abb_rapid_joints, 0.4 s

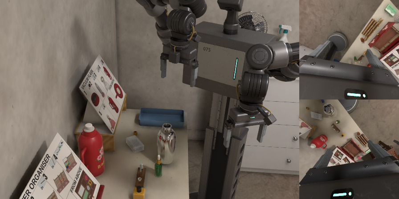R joints 137 1 -102 86 -84 48 172, 462 -20 1438, -1 0 -100, 0 100 0, 110. L joints 133 31 -123 108 -71 31 -150, 504 261 1310, 0 0 -100, 75 -67 0, 110. Torso joints 935. Base. Camera 1383 483 1955, -72 -49 -50, -57 82 1
T_ROB_R: MoveAbsJ [137.3,1.1,-101.8,86.0,-83.8,47.9,172.4], vmax, fine, tool0;
T_ROB_R: g_MoveTo 110.0;
T_ROB_L: MoveAbsJ [132.6,31.1,-123.1,108.0,-70.8,31.1,-150.2], vmax, fine, tool0;
T_ROB_L: g_MoveTo 110.0;
Set_torso [935.0];
Set_base [0.0,0.0,0.0];

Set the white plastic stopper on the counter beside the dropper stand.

T_ROB_R: MoveAbsJ [137.6,1.6,-100.7,87.4,-83.8,47.7,173.8], vmax, fine, tool0;
T_ROB_L: MoveAbsJ [133.2,31.7,-122.7,109.5,-70.9,30.9,-149.2], vmax, fine, tool0;
Set_base [66.5,0.0,0.1];
